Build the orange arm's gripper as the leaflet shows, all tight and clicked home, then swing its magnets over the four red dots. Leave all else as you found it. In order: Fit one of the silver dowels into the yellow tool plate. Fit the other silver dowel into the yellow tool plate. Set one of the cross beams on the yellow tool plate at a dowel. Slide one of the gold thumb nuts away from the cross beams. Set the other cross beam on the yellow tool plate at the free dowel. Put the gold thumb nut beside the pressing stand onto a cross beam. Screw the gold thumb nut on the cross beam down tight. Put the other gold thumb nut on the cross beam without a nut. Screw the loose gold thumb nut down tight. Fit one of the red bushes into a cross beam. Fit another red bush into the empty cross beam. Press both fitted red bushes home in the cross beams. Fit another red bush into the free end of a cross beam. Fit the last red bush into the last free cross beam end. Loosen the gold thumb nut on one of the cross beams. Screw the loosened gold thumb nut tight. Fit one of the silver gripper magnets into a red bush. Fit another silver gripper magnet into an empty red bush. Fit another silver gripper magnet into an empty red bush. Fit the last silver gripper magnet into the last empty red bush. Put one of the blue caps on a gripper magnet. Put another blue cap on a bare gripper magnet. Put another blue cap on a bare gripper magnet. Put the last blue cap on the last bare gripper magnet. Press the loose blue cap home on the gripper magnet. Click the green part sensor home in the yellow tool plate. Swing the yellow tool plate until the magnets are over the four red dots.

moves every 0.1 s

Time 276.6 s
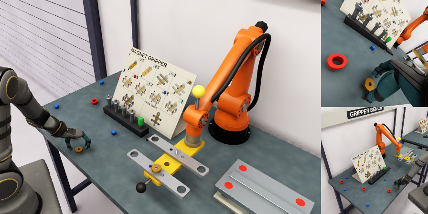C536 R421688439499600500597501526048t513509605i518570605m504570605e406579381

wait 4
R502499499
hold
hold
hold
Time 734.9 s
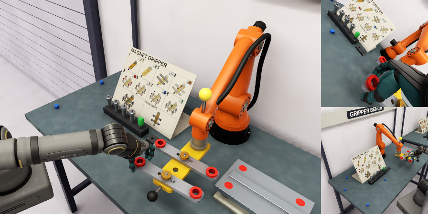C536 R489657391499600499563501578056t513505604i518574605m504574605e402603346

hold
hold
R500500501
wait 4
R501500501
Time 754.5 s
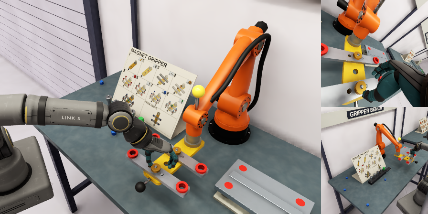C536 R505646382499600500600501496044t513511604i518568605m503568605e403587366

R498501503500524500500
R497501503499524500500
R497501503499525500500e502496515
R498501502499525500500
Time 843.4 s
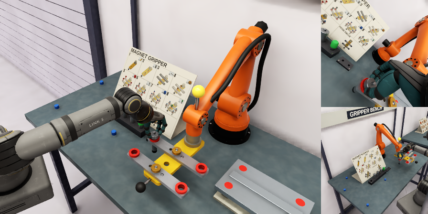C536 R500649419500600498578501562024t513517604i518554605m504554605e418608355

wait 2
R500500500
R500501500
R499502501
R499502501t500507499i500496499m500496499
hold
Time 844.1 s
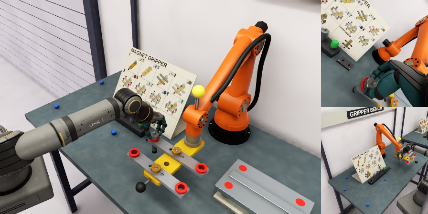C536 R500650419500600498578501562024t513517604i518554605m504554605e418608355

Rt500508499i500495499
R500500500t500507499m500496498
Ri500495499
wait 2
Rt500504499i500498499m500498499
Rt500499500i499500500m500500501
Ri500501500m500501500
Rt500498500i500502500m500502500
Rt500498500i500502500m500502499
Rt500497500i500503500m500503500
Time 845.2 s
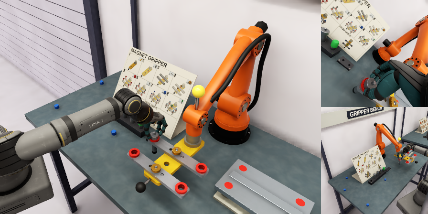C536 R500650419500600498578501562028t513515604i518556606m503556605e418608355

Rt500493500i500511500m500510500
Rt500493500i500512500m500512500
Rt500496500
Rt500499500
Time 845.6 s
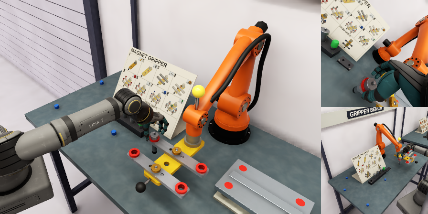C536 R500650419500600498578501562046t512509605i518568606m503568605e418608355

Rt500501500
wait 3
R500492500
R500484501
R497475504e500495504
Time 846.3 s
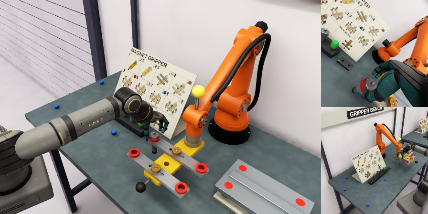C536 R500648419500600498578501562046t512510605i518568606m503569605e418608355

R493472509
R485477521501499501500
R478486532501497501500
R473496542
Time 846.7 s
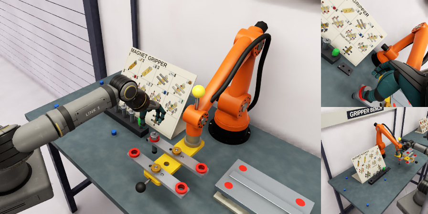C536 R496641424500600499578501563046t512510605i518568606m503569605e417605357

R471502548501496500500
R470506551
R471508551501497501500e504490517
R471510551500498501500
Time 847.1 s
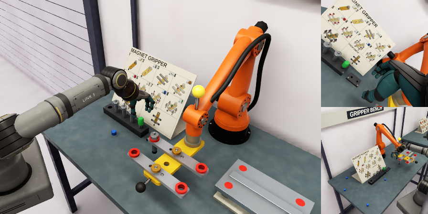C536 R487642438500600499575501566046t512510605i518568606m503569605e417600362

R471512550500497501500
R471515550500497500500e506492523
R471515550
R472515549501498500500
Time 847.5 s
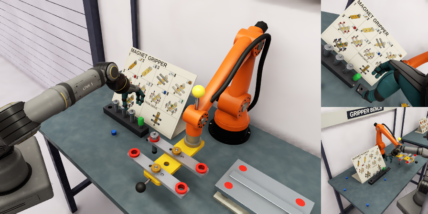C536 R476647457499600499573501568046t512510605i518568606m503569605e419598370

R471514549500498500500
R472513548500497500500
R472512548500497500500e507497533
R472511548501497500500
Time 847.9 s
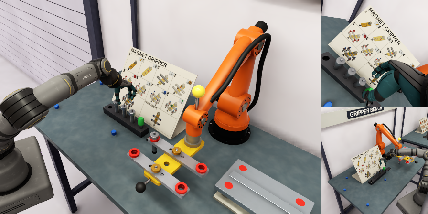C536 R466651473499600499571502570046t512510605i518568606m503569605e421595381

R471512549
R471513548501498500500
R472516544500498500500
R478521534
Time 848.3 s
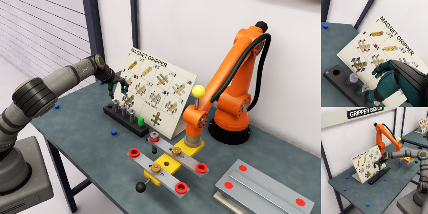C536 R456656489499600499569501572046t512510605i518568606m503569605e423595393

R486525524
R493524513
R498519505
R500511501
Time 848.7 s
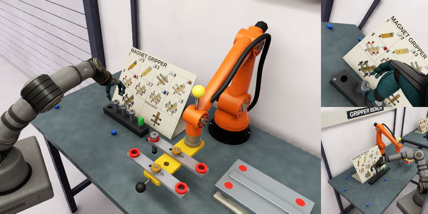C536 R453663496499600499569502572046t512510605i518568606m503569605e424597400

hold
R500502499
R500500499
hold
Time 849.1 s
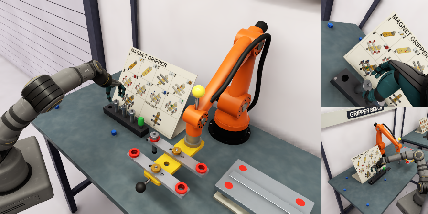C536 R453665495499600499569501572046t512510605i518568606m503569605e424597400

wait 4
R501499499
hold
hold
hold
R501502499
R501505499
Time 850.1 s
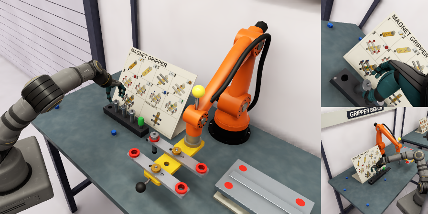C536 R453665495499600499569501572046t512510605i518568606m503569605e424597400

R502510499
R502512500
R502512500
R502510499
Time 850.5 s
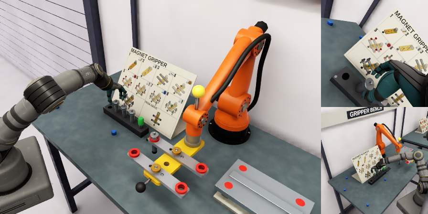C536 R453669495499600499569502572046t512510605i518568606m503569605e425598400

R501507499
R500505500
R500503500
hold
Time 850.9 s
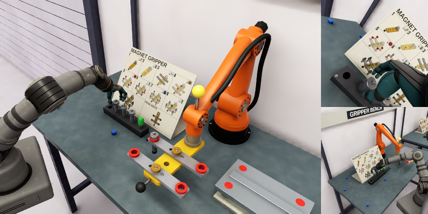C536 R453671495499600499569501572046t512510605i518568606m503569605e425599401

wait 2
Rt500505500i499495500m500495500
hold
Rt500505500i500495500m500495500
Rt500504500i500494500m500495500
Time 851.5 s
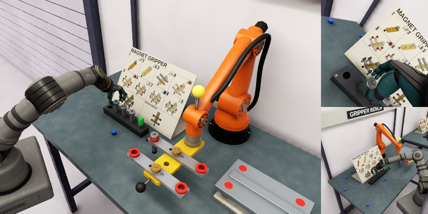C536 R453671495499600499569501572038t513514605i517564606m503564605e425599401

Rt500504500i500494500m500495500
Rt500504500i500494500m500495500
Rt500504500i500494500m500495500
Rt500505500i500494500m500495500
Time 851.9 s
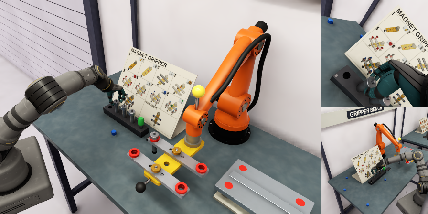C536 R453671495499600499569501572028t513517605i518557606m503559605e425599401

Rt500500499i500498500m500495500
Rm500495500
Rm500495500
Rt500504500i500496499m501500500
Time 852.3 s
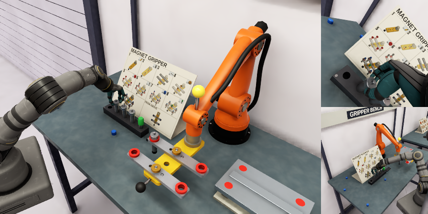C536 R453671495499600499569501572026t513516604i518556606m503554606e425599401

Rt501509499i500493498m500500499
Rt501512499i500492498m500499499
Rt501510498m500498499
Rm500497499
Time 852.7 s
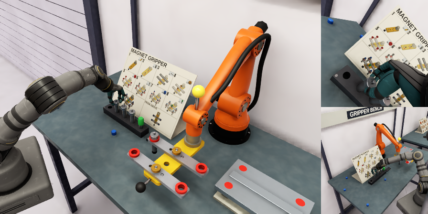C536 R453671495499600499569501572024t513518604i518555606m503554605e425599401

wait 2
R501497500
R501494499
R500490499
R500486499
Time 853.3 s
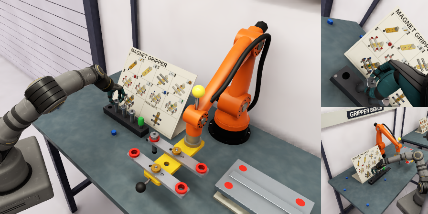C536 R454670495499600499569501572024t513518604i518555606m503554605e425599400

R500483499
R500481500t501510498i499492498
R500483499t501512498i499491498
R500486500t501513497i499490497
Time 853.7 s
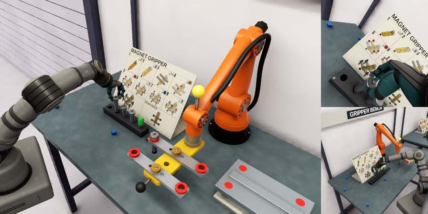C536 R453664495499600499569501572024t513518604i518555606m503554605e424597399

R500490499m501497499
R500493499
hold
hold
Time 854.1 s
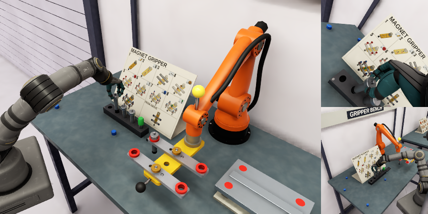C536 R453662495499600499569501572024t513518604i518555606m504554605e424597399

hold
hold
R500492500
R500484500
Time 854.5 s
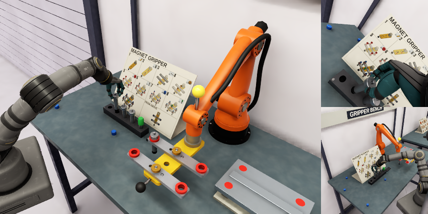C536 R453661495499600499569501572024t513518604i518555606m504554605e424597399

R501472500
R501463499
R501455494
R501453487
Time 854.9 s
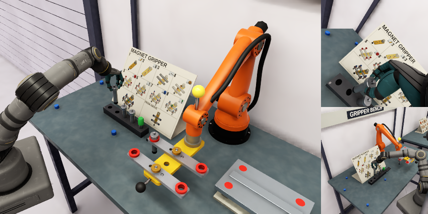C536 R453649494499600499569501572024t513518604i518555606m504554605e422595398

R503457474500501500500e491490477
R504464464500503500500
R506469454
R506470449500503500500
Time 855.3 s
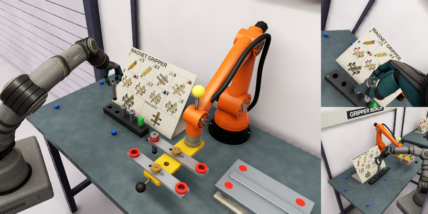C536 R455637483499600500571501571023t513518604i518555606m504554605e418591388

R505471446500503500500e484496457
R505472446500504500500
R508477446499504501500
R512483446499504501500e489508462
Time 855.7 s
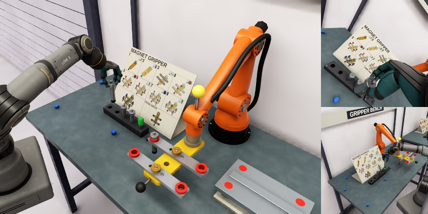C536 R457628465499600500574500568023t513518604i518555606m504554605e412590374

R517490446499504501500
R520494446500504500500
R522495446500504500500e492514467
R522495446500504500500
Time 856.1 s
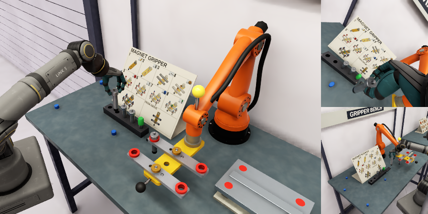C536 R462626450499600500576501565023t513518604i518555606m504554605e409594362

R523495446499504500500
R523496445499504500500e491515475
R523495445499504500500
R522495446500504500500
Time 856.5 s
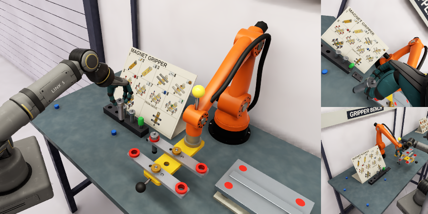C536 R470624431499600500579501561023t513518604i518555606m504554605e406599353

R521496447500504500500
R521497447500504500500e493514483
R522501447499503500500
R522504449499503500500t502513497m500496498
